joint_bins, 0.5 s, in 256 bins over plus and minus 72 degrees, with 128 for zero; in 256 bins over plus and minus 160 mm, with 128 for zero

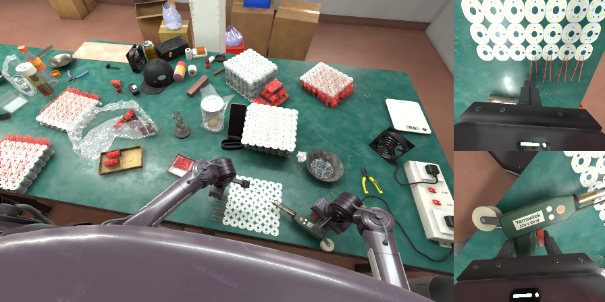R joints -11 18 2 91 -52 -69 91, 370 -287 786, 6 -3 -100, 62 78 1, 54. L joints 6 11 -31 80 -30 -82 145, 407 116 778, 2 16 -99, -100 10 0, 0. Torso joints 870. Base. Head 12 58. Camera 122 14 1566, 52 11 -85, 21 -98 0

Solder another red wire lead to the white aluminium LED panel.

127 160 84 147 184 142 115 104 128 128 128 128 128 128 128 1 128 128 128 128 128 128
